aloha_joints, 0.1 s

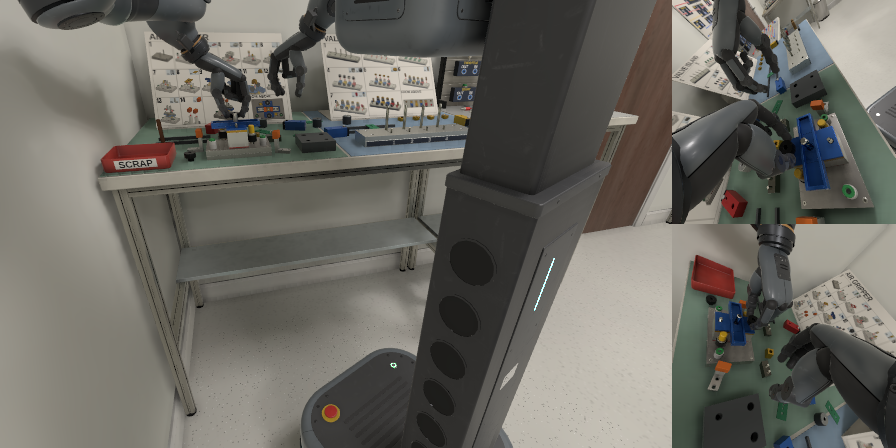R joints 93 60 -98 111 -116 43 -122, 508 -28 988, 0 0 -100, 88 47 0, 36, tips 17 20 124, 26 73 125, 6 73 125, -13 40 66. L joints 49 52 -50 96 98 -68 -52, 555 105 943, 0 0 -100, 7 100 0, 7, tips 17 -31 123, 25 -66 125, 6 -44 66, -13 -41 58. Torso joints 711. Base. Camera -277 454 1104, 68 -55 -48, -63 -78 1
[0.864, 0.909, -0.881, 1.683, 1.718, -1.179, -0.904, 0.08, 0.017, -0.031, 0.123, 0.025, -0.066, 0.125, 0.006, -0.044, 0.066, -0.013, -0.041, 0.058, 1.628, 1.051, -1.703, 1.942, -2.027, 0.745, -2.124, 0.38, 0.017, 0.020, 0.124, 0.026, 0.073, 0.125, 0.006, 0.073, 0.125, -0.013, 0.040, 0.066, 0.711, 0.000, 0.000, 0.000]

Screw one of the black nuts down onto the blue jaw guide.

[0.992, 0.742, -0.903, 1.414, 1.844, -1.514, -1.395, 0.00, 0.018, -0.044, 0.119, 0.024, -0.053, 0.121, 0.006, -0.044, 0.064, -0.013, -0.042, 0.057, 1.628, 1.054, -1.704, 1.942, -2.026, 0.742, -2.126, 0.38, 0.017, 0.021, 0.124, 0.026, 0.073, 0.125, 0.006, 0.074, 0.125, -0.013, 0.040, 0.066, 0.711, 0.000, 0.000, 0.000]
